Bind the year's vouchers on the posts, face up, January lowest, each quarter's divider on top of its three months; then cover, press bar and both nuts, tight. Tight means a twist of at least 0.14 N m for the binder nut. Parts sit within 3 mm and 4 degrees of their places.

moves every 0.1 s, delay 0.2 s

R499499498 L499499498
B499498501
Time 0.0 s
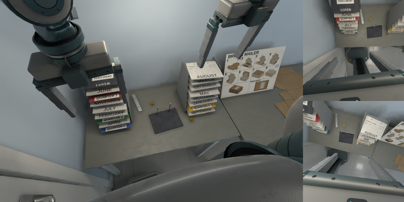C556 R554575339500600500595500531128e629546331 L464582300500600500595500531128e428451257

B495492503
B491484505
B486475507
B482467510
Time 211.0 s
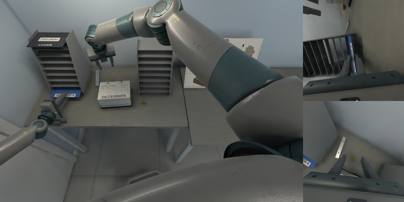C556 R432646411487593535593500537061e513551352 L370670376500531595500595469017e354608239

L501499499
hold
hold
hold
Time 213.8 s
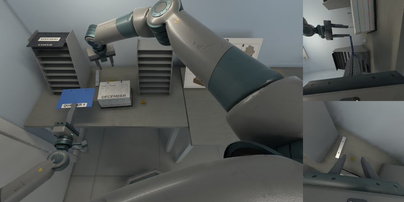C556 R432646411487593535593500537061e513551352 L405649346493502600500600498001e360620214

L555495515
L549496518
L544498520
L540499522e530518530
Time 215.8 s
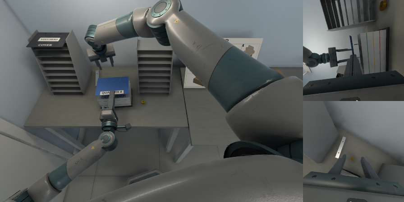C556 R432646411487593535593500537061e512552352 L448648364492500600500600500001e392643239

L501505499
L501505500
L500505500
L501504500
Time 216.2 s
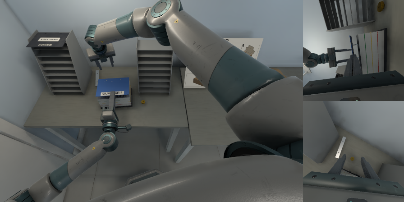C556 R432646411487593535593500537061e512552352 L448649364492500600500600500001e392643239

L501502499
hold
hold
hold
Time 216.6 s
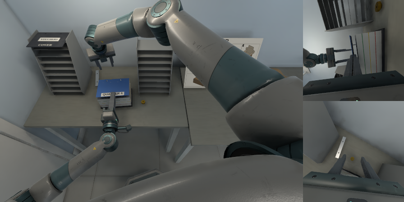C556 R432646411487593535593500537061e512551352 L448651364492500600500600500001e393643238

L501499499500500500514
L501500498500500500508
hold
hold
hold
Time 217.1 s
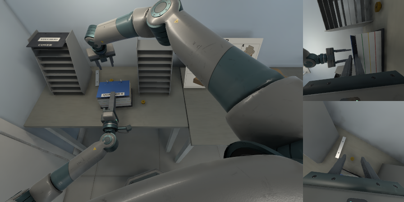C556 R432646411487593535593500537061e512551352 L448651364492500600500600500008e393643238

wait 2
L501499494
L502499488
L502499484
L503498483500500500505
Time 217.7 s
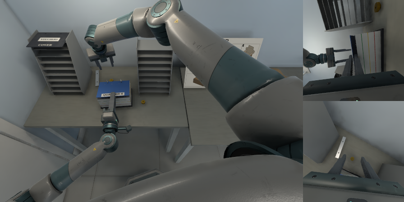C556 R432646411487593535593500537061e512551352 L448652363492500600500600500008e393643238

L502499483
L503499484
L502499489500499500497
hold
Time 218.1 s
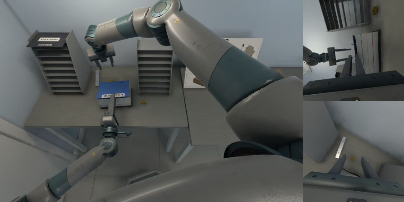C556 R432646411487593535593500537061e512551352 L448651358492500600500600500013e392643234

hold
L501499499
hold
hold
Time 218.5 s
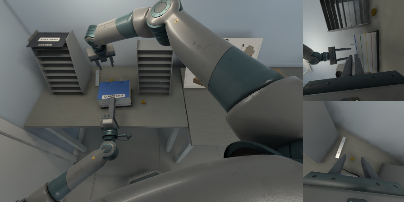C556 R432646411487593535593500537061e512552352 L449651355491500600500600500009e392644232

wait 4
L501500500
hold
hold
L501499499
hold
hold
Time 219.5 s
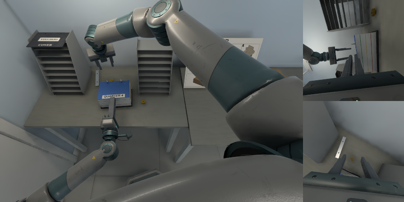C556 R432646411487593535593500537061e512552352 L449652355491500600500600500009e392644232

L483489503500501501500e481489504
L466478508500502501504
L452469512
L449468513500502500497
L449467514e456466503
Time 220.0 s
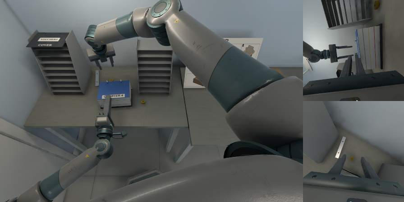C556 R432646411486593535593500537061e512552352 L441647357492500600500600500013e387641232

L448466514501502500500
L449466514
L450467514500502500500
L451466514500502500500
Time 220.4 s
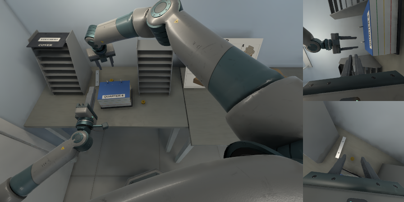C556 R432646411487593535593500537061e512552352 L423637362494500600500600500010e372630233

L451467513500502500505
L451467513e469463498
L450467512500502500500
L450466513500502500497
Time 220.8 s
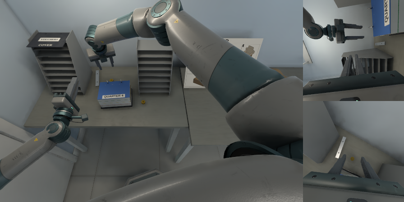C556 R432646411487593535593499537061e513552352 L406625367497500600500600500015e360618232

L450466513
L450467513500502500500
L451468513
L457471516
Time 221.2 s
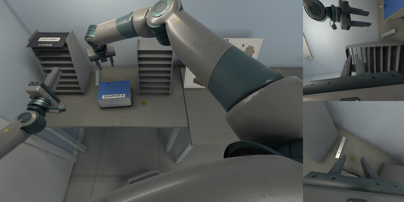C556 R432646411487593535593499537061e513551352 L388614373499500600500600500012e350605230

L465475521500501501500
L477483526
L487490529
L496495532
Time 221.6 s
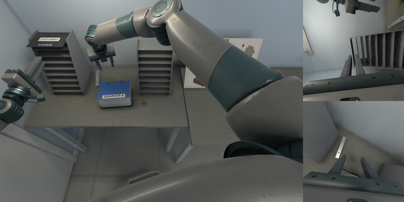C556 R432646411487593535593499537061e513551352 L372604380501500600500600500012e346595232

L499497533500500500500e508502534
L502499532
L501499528
L501499523
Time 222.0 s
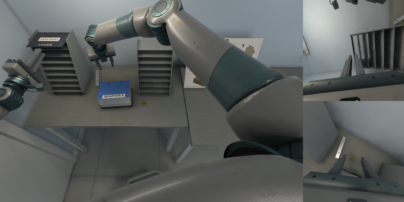C556 R432646411487593535593499537061e513551352 L370603391501500600500600500012e347595240

L501498520
L502499518
L503499516
L502499511
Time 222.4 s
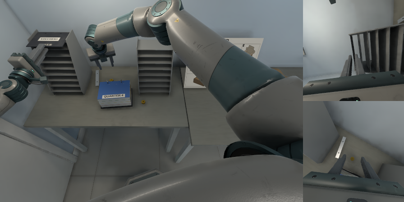C556 R432646411487593535593499537061e513551352 L370603399501500600500600500012e350596248

hold
hold
hold
hold
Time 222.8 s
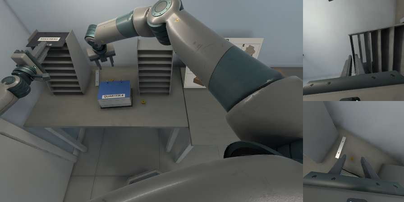C556 R432646411487593535593500537061e513551352 L371603403501500600500600500012e352596252

hold
hold
L502497499
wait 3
L501499499500500500488
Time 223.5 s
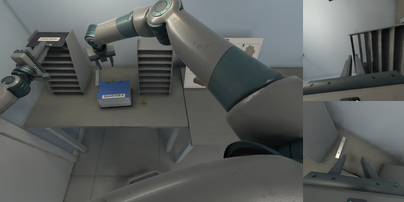C556 R432646411487593535593500537061e513551352 L371603403501500600500600500012e352596252

hold
hold
hold
hold
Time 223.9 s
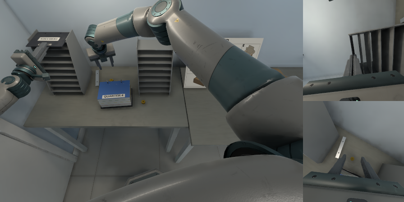C556 R432646411487593535593500537061e513551352 L371603403501500600500600500002e352596252

hold
L502496495
L502495489
L501496474
L501497460
L501498450
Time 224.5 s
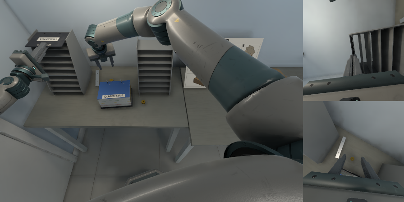C556 R432646411487593535593500537061e513551352 L371602401501500600500600500002e351595251

L502497447e488495456
L503498448
L505498449
L513502451
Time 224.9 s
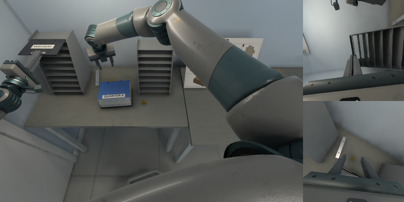C556 R432646411487593535593500537061e513551352 L370602384501501600500600499002e346594237

L523504454
L531510460e501505476
L535517466501499500500
L537528473
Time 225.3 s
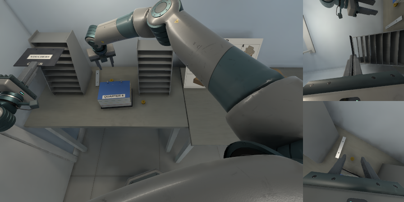C556 R432646411487593535593500537061e513552352 L375604367501501600500600499002e343592223

L537537478501498500500
L538542481500498500500e518536499
L538543482500497500500
L539542483
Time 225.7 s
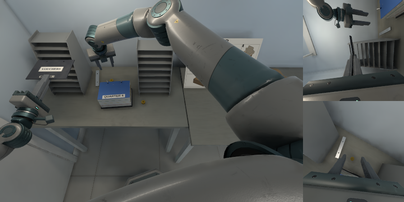C556 R432646411487593535593500537061e513552352 L387614358499500600500600500002e346598217

L540540484500497500500
L544537487
L549533490500497500500e532540508
L552529494
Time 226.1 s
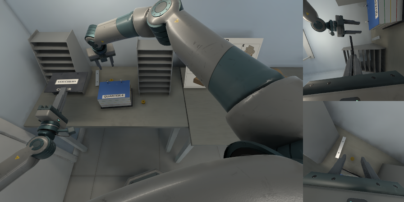C556 R432646411487593535593500537061e513551352 L400629352496500600500600500002e353611217

L553526497500497500500
L551523502
L549520506500498500500
L544514511e535527521
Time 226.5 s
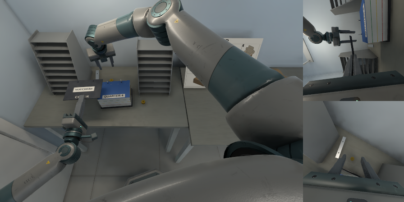C556 R432646411487593535593500537061e513552352 L418640350492500600500600500002e365625219

L541511515
L538507519
L537506522
L536504524e530514529
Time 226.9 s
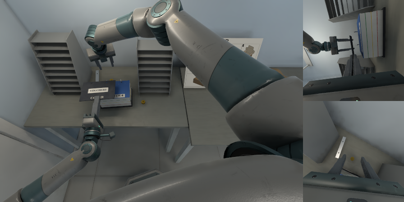C556 R432646411487593535593500537061e512552352 L433645354491500600500600500002e379636226

L535503523
L527501517
L517500510
hold
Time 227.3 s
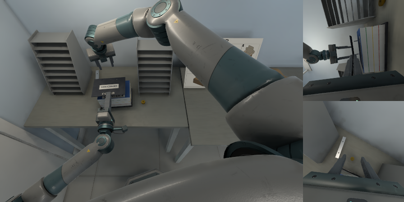C556 R432646411487593535593500537061e512552352 L445647362491500600500600500002e390642235

hold
hold
hold
L501499500
hold
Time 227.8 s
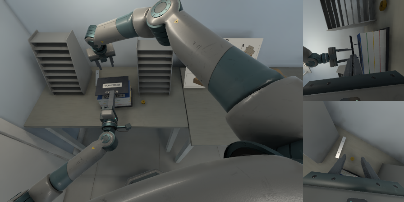C556 R432646411487593535593500537061e512552352 L448648364491500600500600500002e393643237

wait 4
L501499499
L501500499
hold
hold
hold
L501499498
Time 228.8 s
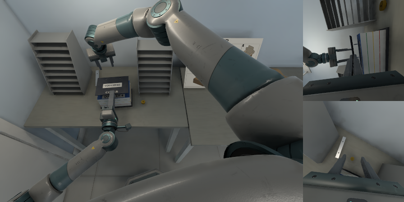C556 R432646411487593535593500537061e512552352 L448648364491500600500600500002e393643237

hold
L502500497
L502500497
L502502498
L502503499
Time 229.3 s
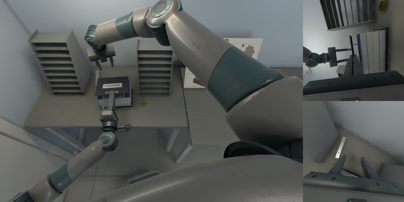C556 R432646411487593535593500537061e512552352 L448648364491500600500600500002e393643237

L501504499
L501504499
L501505499
L501505499
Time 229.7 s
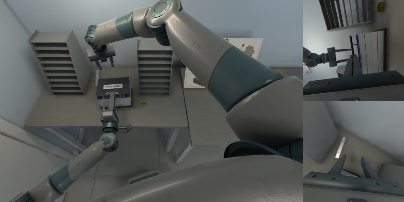C556 R432646411487593535593500537061e512552352 L448649363491500600500600500002e394644237

hold
L501501499
hold
hold
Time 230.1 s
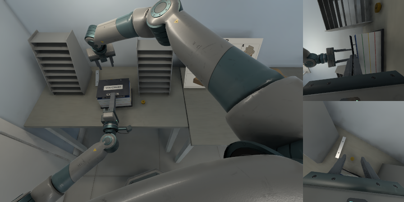C556 R432646411487593535593500537061e512552352 L448651363491500600500600500002e394644236

hold
L501498499501501500515
L501498498501501500507
hold
L501498498500500501500
hold
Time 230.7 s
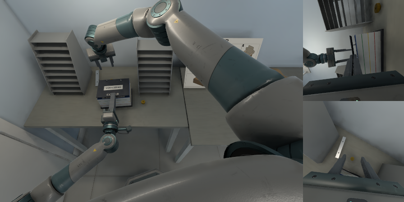C556 R432646411487593535593500537061e512552352 L448651363492500600500600500002e394644236

L501499499
hold
hold
hold
L501499494
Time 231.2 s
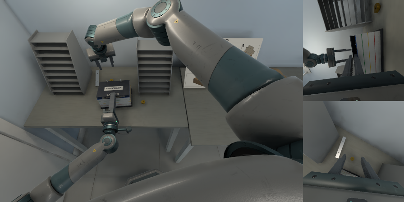C556 R432646411487593535593500537061e512552352 L448651363492500600500600500008e394644236

L502499488500500500505
L502499484e496500492
L502499483
L502499483
L503499484
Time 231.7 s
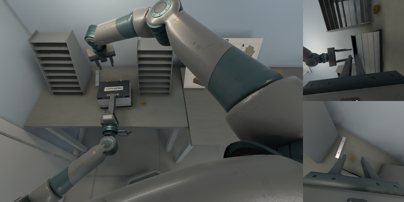C556 R432646411487593535593500537061e512552352 L448651360492500600500600500013e393644234

L502499489
L502499494
L501499498500500500503
hold
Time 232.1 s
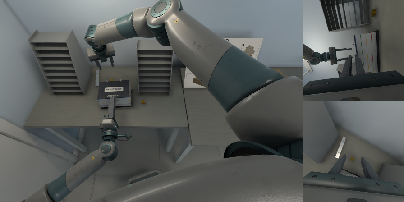C556 R432646411487593535593500537061e512551352 L449651355492500600500600500013e392644230

hold
L501499499500500500495
hold
hold
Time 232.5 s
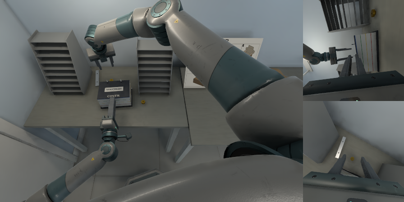C556 R432646411487593535593500537061e512552352 L449651354492500600500600500016e392644230

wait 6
R502499499
R504499498 L503499499 B501500501
R507499498500501500500 L506499498 B503501502
R510499497 L509499497 B505502504
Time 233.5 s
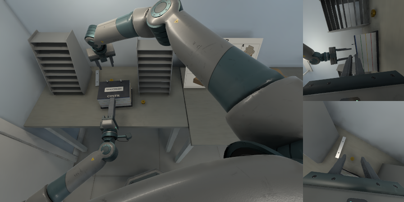C556 R432646411487593535593500537061e512552352 L449651354492500600500600500011e392644230

R514499497500502500500 L511500496500501500500 B506503505
R517499496 L513499495501502500500 B507503506
R520499495500502500500 L516499494 B509503507
R523499494500502500500 L518499493500502500500 B510504509
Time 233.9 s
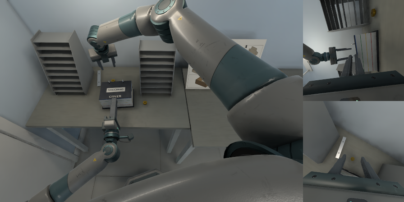C556 R436646411487593535593499536061e515550353 L452651353493500600500600500011e394645229

R525499493499502500500 L520500492500502500500e506502502 B511505509
R527499492499502500500 L522499491500503500500 B513505510
R529499491500503500500 L524499490500503500500 B514505511
R531500491500503500500 L525499490500503500500 B514506512
